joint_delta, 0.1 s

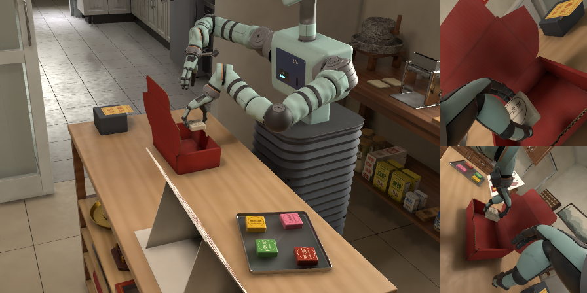R joints 48 88 -34 133 94 -55 36, 429 -200 197, 13 12 -98, 73 66 18, 61, tips 13 3 105, 17 76 106, 3 77 105. L joints 75 29 -59 106 78 -118 115, 496 -9 127, 0 0 -100, -100 8 0, 52, tips 12 -7 104, 18 -71 106, 3 -71 105. Torso joints 247. Base. Camera 1242 1450 877, -45 -77 -46, -87 48 5

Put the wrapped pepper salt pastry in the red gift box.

R500500500500500501500501t500500500i500500500m500499500 L531414478414477500528485t500489500i500506500m500504500 B500500500
